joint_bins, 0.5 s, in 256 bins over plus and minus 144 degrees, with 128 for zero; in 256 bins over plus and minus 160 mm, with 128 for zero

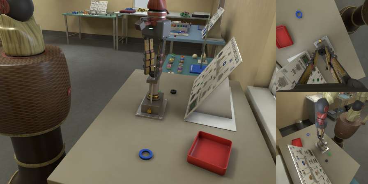R joints 19 16 29 89 0 46 -64, 579 -185 995, 0 0 -100, -72 70 0, 27. Torso joints 256. Base. Camera 495 -913 1263, 4 89 -44, 100 -3 3

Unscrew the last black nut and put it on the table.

128 128 128 128 128 128 71 33 128 128 128 128
